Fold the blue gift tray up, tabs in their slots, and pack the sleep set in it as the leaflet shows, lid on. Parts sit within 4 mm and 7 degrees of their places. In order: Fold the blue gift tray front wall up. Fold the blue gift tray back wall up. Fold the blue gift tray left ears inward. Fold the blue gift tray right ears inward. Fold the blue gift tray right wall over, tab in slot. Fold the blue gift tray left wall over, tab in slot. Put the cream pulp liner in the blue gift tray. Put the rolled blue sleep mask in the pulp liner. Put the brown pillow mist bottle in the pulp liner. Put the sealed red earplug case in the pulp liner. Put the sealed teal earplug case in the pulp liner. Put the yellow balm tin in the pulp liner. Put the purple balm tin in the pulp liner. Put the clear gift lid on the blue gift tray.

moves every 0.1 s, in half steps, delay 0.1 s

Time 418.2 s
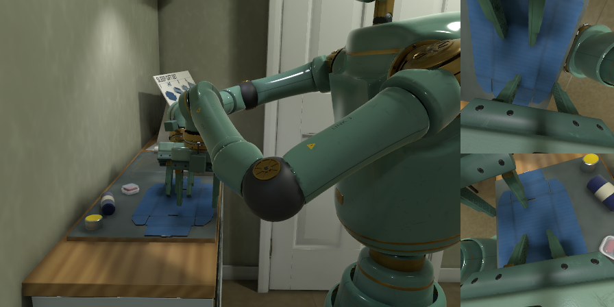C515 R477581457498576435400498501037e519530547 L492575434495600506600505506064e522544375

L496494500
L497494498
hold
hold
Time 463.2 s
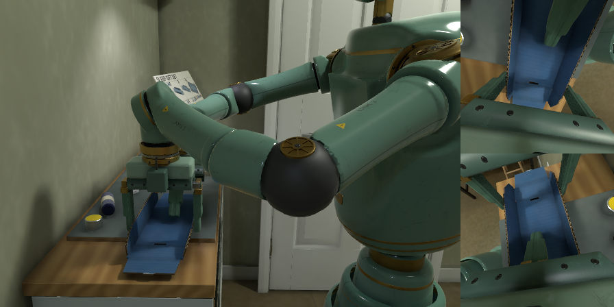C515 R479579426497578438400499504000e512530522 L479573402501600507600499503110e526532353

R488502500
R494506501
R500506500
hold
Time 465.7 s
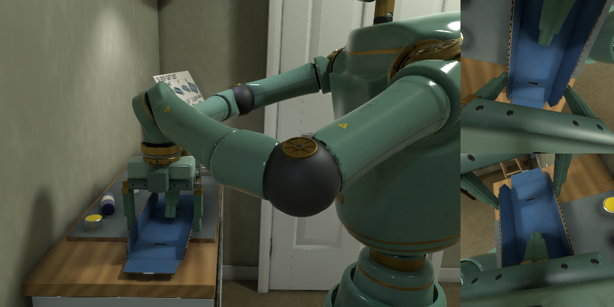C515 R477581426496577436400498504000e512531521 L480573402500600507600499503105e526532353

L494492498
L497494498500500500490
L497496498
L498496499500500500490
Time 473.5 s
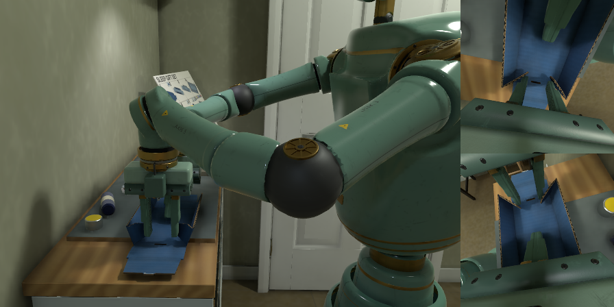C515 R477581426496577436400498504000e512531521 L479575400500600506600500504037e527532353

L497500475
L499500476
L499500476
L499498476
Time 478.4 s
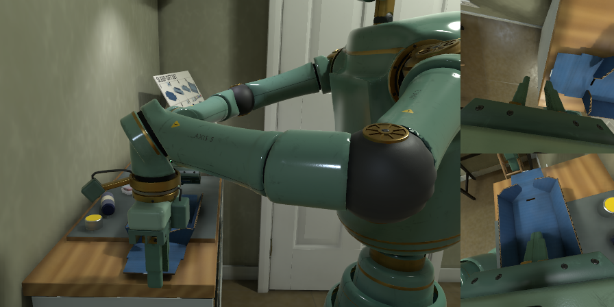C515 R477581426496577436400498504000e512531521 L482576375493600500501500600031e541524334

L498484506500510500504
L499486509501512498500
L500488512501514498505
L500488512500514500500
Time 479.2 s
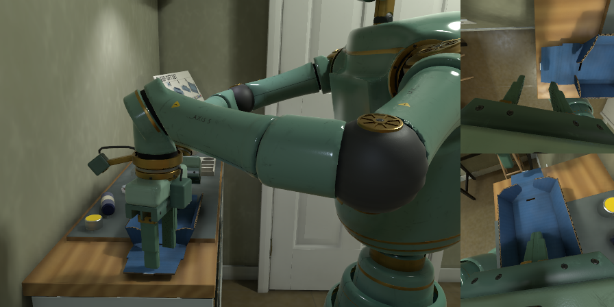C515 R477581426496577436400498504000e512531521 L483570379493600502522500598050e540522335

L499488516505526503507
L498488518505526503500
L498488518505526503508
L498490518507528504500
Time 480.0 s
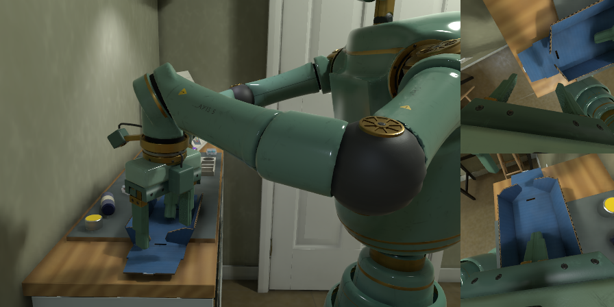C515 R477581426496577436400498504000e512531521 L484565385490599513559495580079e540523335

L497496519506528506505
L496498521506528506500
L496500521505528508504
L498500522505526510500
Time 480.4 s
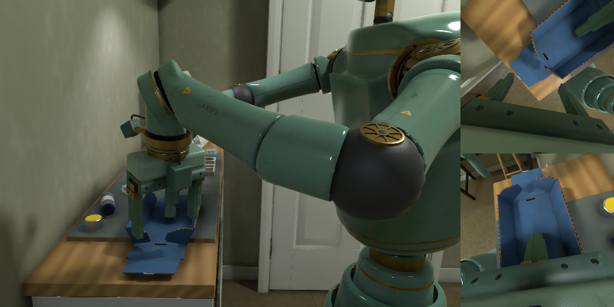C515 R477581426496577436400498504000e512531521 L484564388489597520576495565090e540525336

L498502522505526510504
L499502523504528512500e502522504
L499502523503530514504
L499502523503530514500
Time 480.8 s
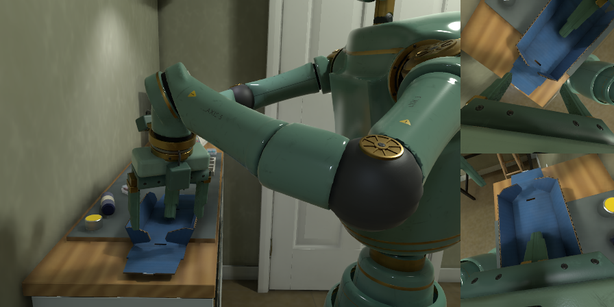C515 R477581426496577436400498504000e512531521 L484564392485595527588501547098e540528336

L498500525505530515503
L498500525505528515500
L499500523503526514500
L498502522504522512500
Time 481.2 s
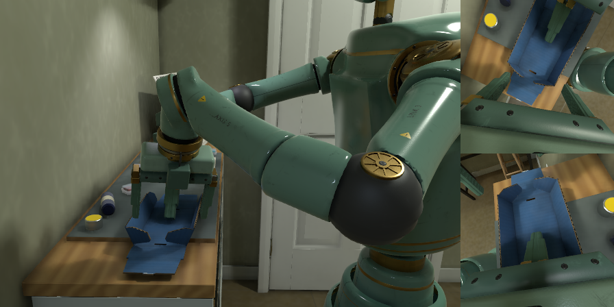C515 R477581426496577436400498504000e512531521 L484564397482593533596510526105e541532337

L497502524503520511504
L495500523503518511500
L496498521502514508500
L498500518501512506500
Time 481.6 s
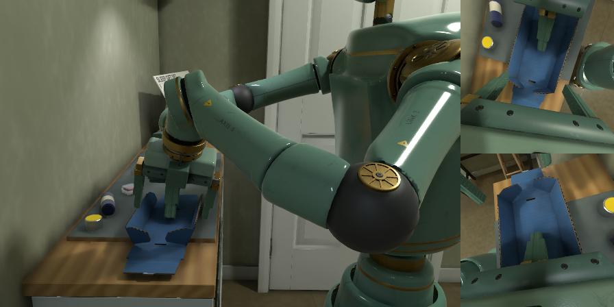C515 R477581426496577436400498504000e512531521 L483565401479590538598519510109e541535338

L497502517501508506500
L498504515501504503500
L499506516502502501500
L499514513
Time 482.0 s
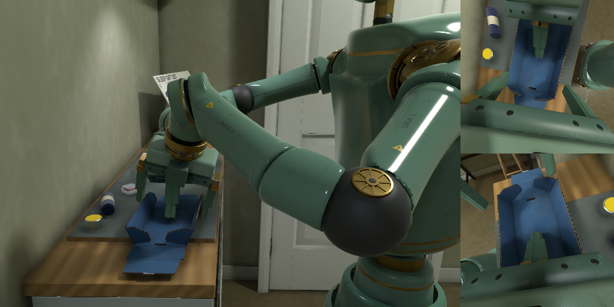C515 R477581426496577436400498504000e512531521 L483565405478589540597522504109e540537340

L497522512
L496528510
L495528508
L488516504
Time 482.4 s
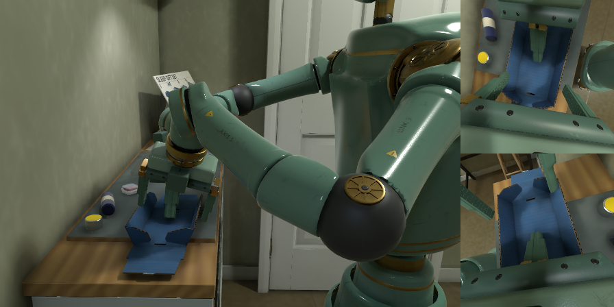C515 R477581426496577436400498504000e512531521 L483569408478589541597522503109e540539341

L482506503
L478500501499500497500
L477500499499500494500
L478502498500500493500
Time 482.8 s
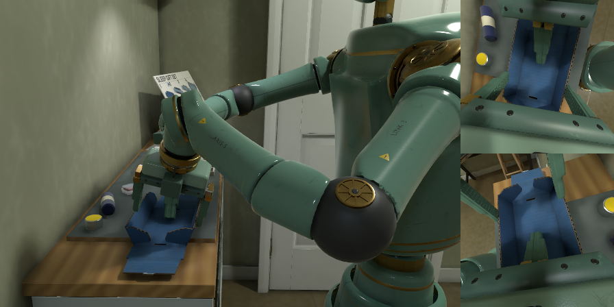C515 R477581426496577436400498504000e512531521 L480571409479589541598521503109e538540344

L481506500500500488500
L487510499499500483500
L493512500500500481500
L496514500500500481500
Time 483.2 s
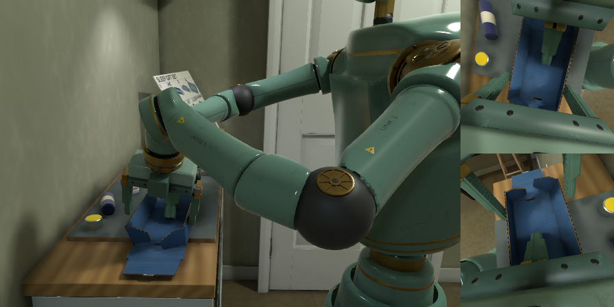C515 R477581426496577436400498504000e512531521 L477572409488591541599511503109e534539348

L498514499498500480500
L502516501
L506516502499498497500
L509518501
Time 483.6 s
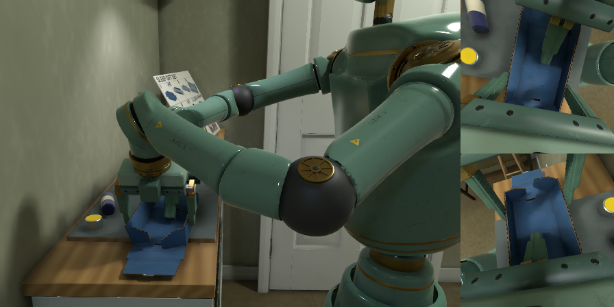C515 R477581426496577436400498504000e512531521 L477574409501592540600498503109e530537351

L509518501
L506518502
L503514502
L502510501
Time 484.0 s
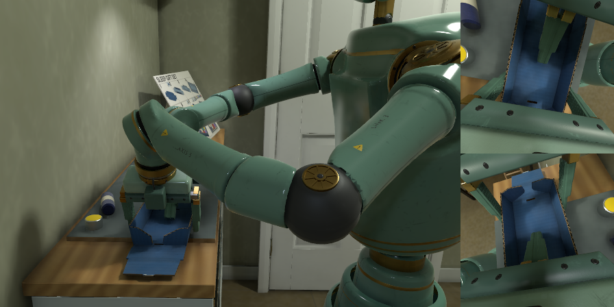C515 R477581426496577436400498504000e512531521 L478577409500592540600498504109e532539350

hold
hold
hold
L497504501
L497506501
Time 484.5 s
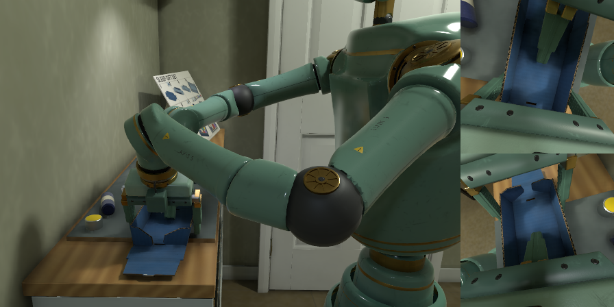C515 R477581426496577436400498504000e512531521 L479578409500592540600498504109e532540350

L497506501
L497506501
L497506501
L498504499
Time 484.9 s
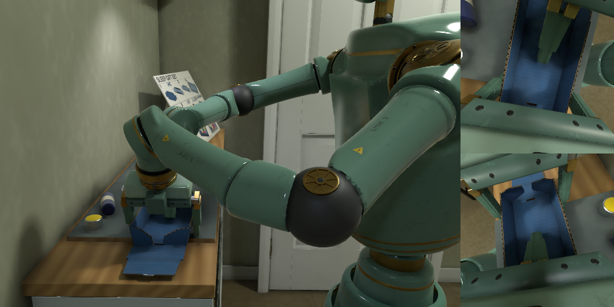C515 R477581426496577436400498504000e512531521 L479579409500592540600498504109e532540350

hold
L498504499
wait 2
L498504499500500500494
hold
L498504499500500500494
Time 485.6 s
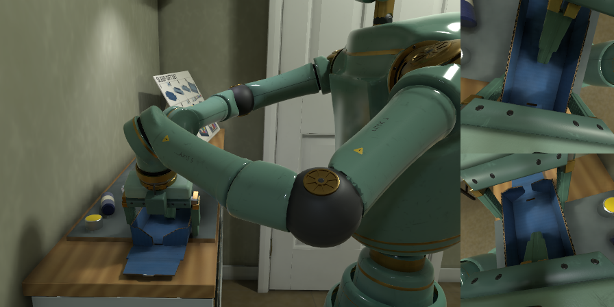C515 R477581426496577436400498504000e512531521 L479579409500592540600498504103e532540350

hold
hold
hold
L498504499500500500494
hold
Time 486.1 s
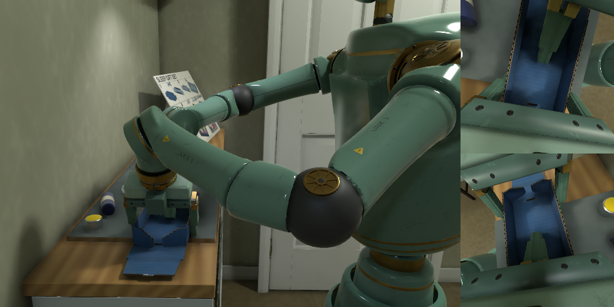C515 R477581426496577436400498504000e512531521 L478579409500592540600498504095e532540350

L500504500500500500494
hold
hold
hold
R501504506
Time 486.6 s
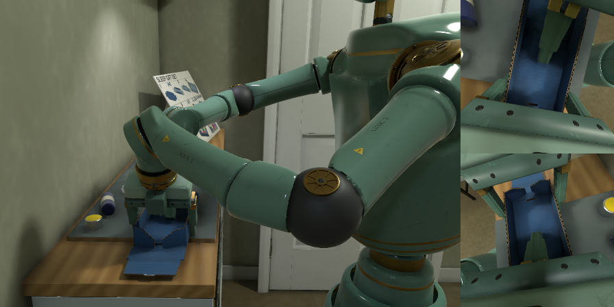C515 R477581426496577436400498504000e512531521 L478579409500592540600498504095e532540350

R501488510
R500472514
R500460519504500500514
R500462526510498499513
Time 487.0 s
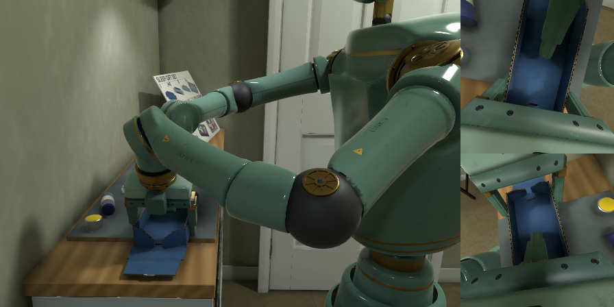C515 R477576428496578438400499504000e511529523 L478579409500592540600498504095e532540350

R500466533513498499532
R502478539515500498500
R501490543515500498540
R502498546515498498540
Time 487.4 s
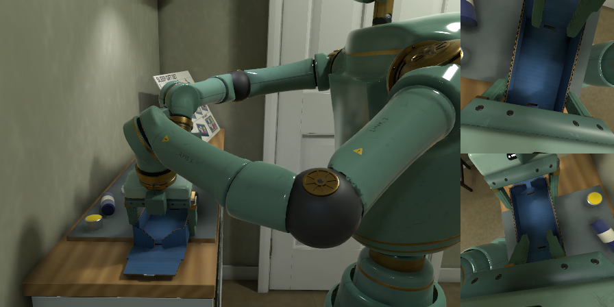C515 R477570436497584446400499504050e510521527 L478579409500592540600498504095e532540350

R501502548516500501538
R502508546514500500500
R502512542513500499505 L500504500
R502522530510500499500
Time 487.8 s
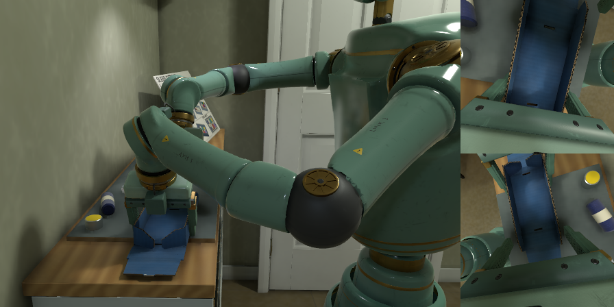C515 R478571447498589455400499504108e510516532 L478579409500592540600498504095e532540350

R502534520507500500500
R499538509
R500534500
R501520498
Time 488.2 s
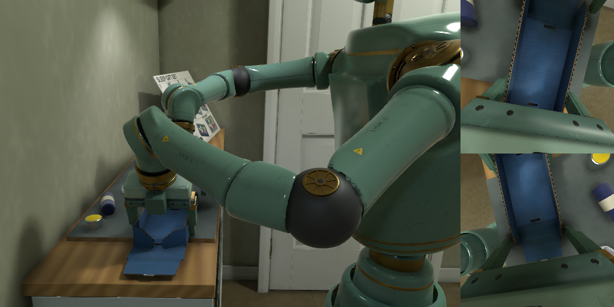C515 R478578450498591459400499504108e511518533 L478579409500592540600498504095e532540350

hold
R500502500
hold
hold
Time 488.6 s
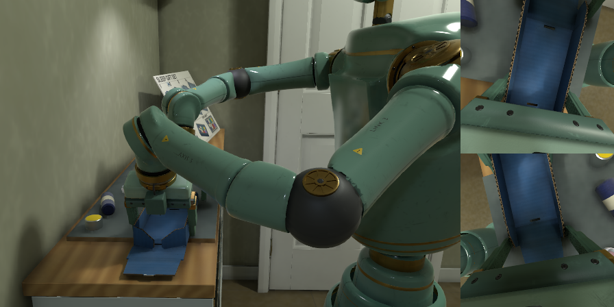C515 R478579450498591459400499503108e511519533 L478579409500592540600498504095e532540350

hold
R498494499500500500494
R498490499497500501480
R498490499
R500492500500500500490
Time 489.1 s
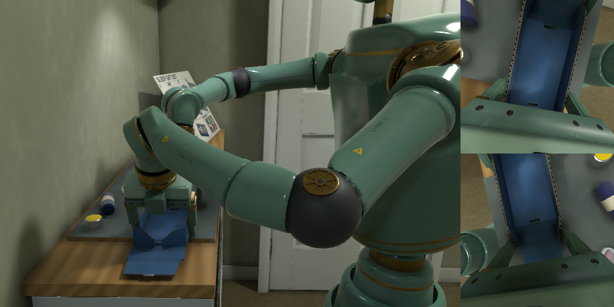C515 R478578450498591458400499504089e511519533 L478579409500591540600498504095e532540350

R501492498500500500490
R502494497500500500490 L500504500498500499504
R503496495500500500490
R503498492500500500490
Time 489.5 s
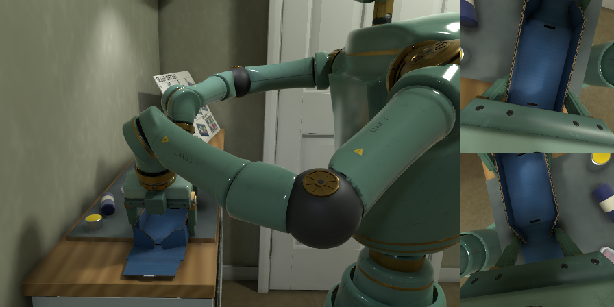C515 R478577450498591458400499504069e511518533 L478579409500591541600498504094e532540350

R500498488500498500490
R498498485499500502480
R497498482
R499500483
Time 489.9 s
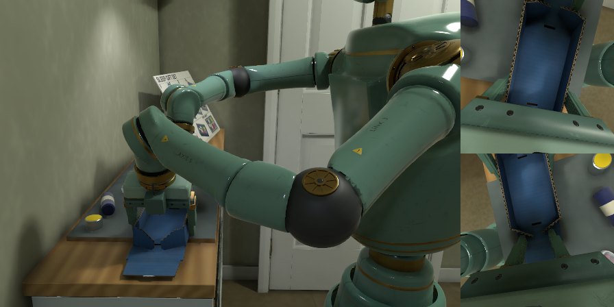C515 R478577448497591458400499503039e510518531 L478579409500592540600498504094e532540350

R501500484
R502500482
R500500481
R500500481
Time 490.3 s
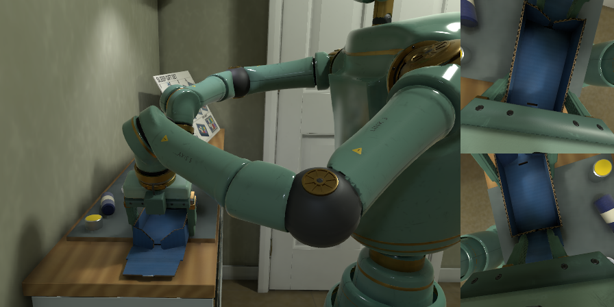C515 R478577444497591458400499504039e510518528 L478579409500592540600498504094e532540350

R500500481
R501500484500500500505
R500500488
R499500490498500499507
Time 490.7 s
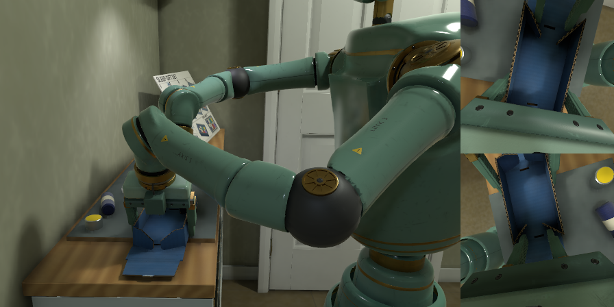C515 R478577441497591459400499504039e509518525 L478579409500592540600498504094e532540350

R500500493
R500500496
R499500497
hold
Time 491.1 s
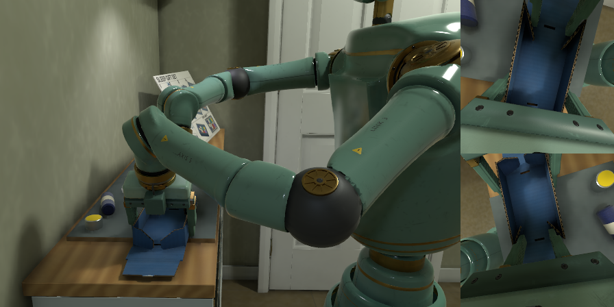C515 R477577439498591458400499504046e509519523 L478579409500592540600498504094e532540350

hold
R503500499500498500506
R504500498499498502512
hold
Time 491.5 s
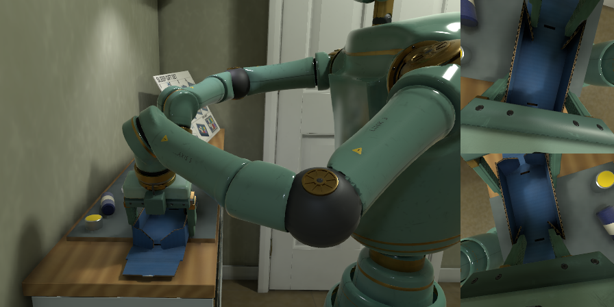C515 R477577439498591458400499503046e509519523 L478579409500592540600498504094e532540350

R503500499500500500503
hold
hold
hold
hold
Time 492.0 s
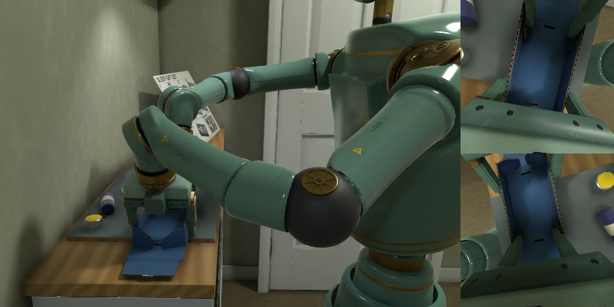C515 R478577439497591458400498503060e509519523 L478579409500592540600498503094e532540350

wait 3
R501500506500500500490
R502500515500500500490
R500498526501500498485
R500498533501500498480
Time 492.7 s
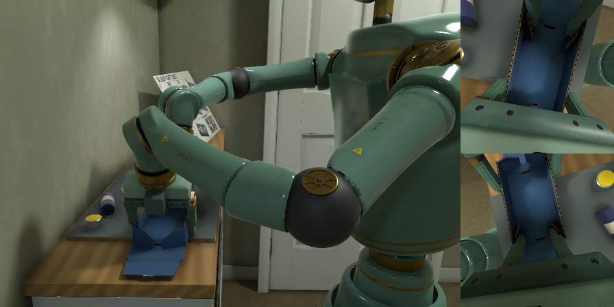C515 R478577440497591458400498503050e509519525 L478579409500592540600498504094e532540350

R501496536
R500494538500500500495
R501490536
R504488535500500500495
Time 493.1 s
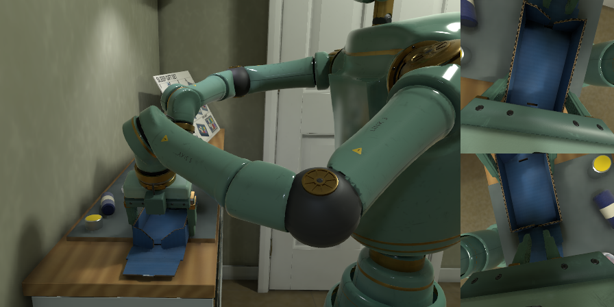C515 R478576448497591458400499503025e510518532 L478579409500592540600498504094e532540350

R500488533
R499490528
R499494516
hold
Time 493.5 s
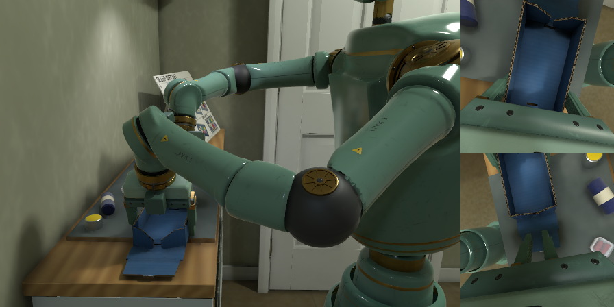C515 R478574455497591458400499503020e512516538 L478579409500592540600498504094e532540350

hold
hold
R503500507500490504503
R505500515500482507497 L502500501
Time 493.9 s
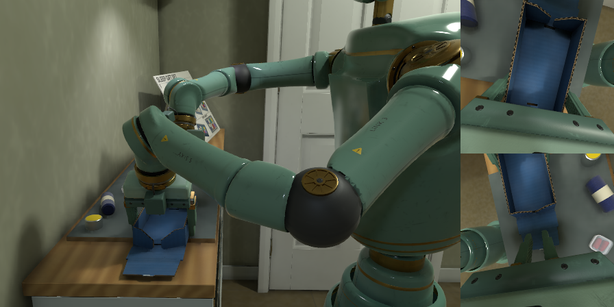C515 R478574456497591458400498502020e512516539 L478579409500592540600498504094e532540350

R503500518501478510500 L502496501
R503498521500478512500 L502492501
R505498522500476512500 L502488501
R506500525500474512500 L502486501
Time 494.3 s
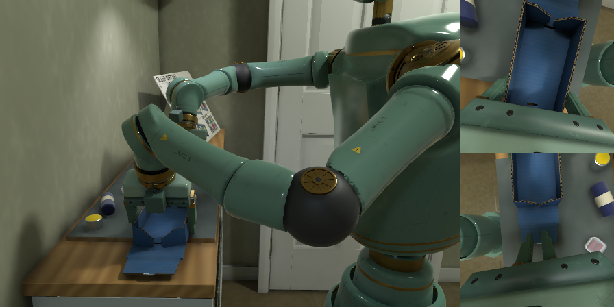C515 R478574461497590457402490486017e513516543 L478578409501592540600498504094e532540350

R505500527500474512500 L500486500
R503500525501474513496 L500488500
R504500524501472513500 L501492503
R504500524500472512500 L502496504
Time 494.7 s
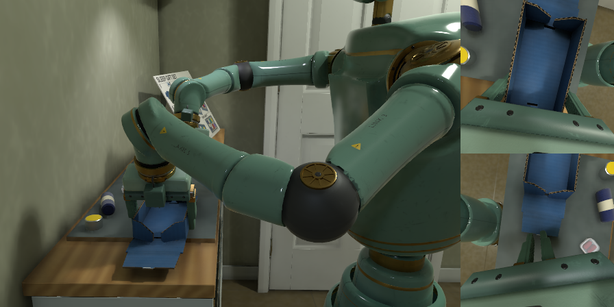C515 R478574466497590457408481466013e515515547 L478576409501592540600498504094e531538350

R504500524500472512500 L502496504
R506500525501472513497 L501498506
R507500523501472513507 L500498507
R507500523501474513500 L500498507
